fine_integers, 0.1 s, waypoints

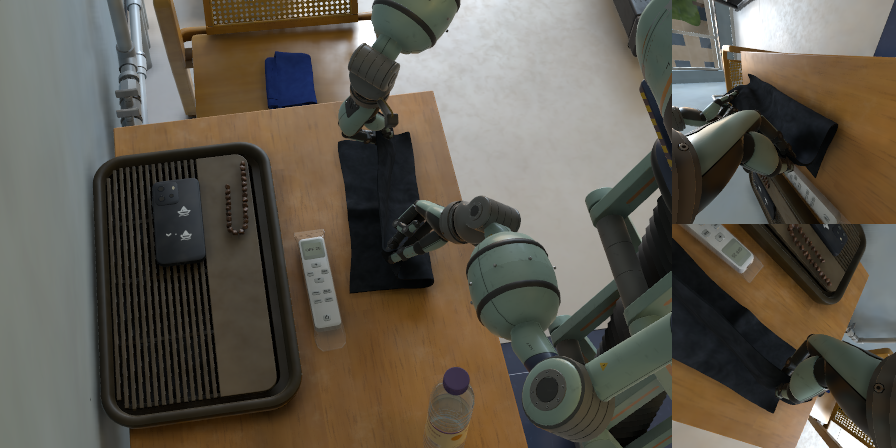R 428 -352 70, -58 -16 -80, 81 -15 -56, 0, tips 14 39 125, 23 49 125, 7 51 126, -10 43 56. L 452 -106 77, 76 13 -63, 13 93 35, 0, tips 16 -41 125, 25 -52 126, 7 -49 127, -10 -43 56. Camera 691 818 1578, -8 -55 -83, -99 15 0
42799,-35219,6999,-20253,-18339,8178,0,1368,3942,12494,2305,4857,12516,686,5064,12593,-1013,4298,5564,45190,-10561,7674,3369,22557,3374,0,1619,-4114,12511,2511,-5154,12572,668,-4895,12675,-981,-4263,5569

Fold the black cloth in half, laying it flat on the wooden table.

44403,-35325,4856,-20287,-18366,8162,0,1955,7665,10470,1834,3142,11667,376,3240,11429,-1008,4182,5649,47346,-10615,5360,3156,22395,3387,0,1980,-7852,10475,1934,-3411,11667,371,-2985,11372,-979,-4266,5561
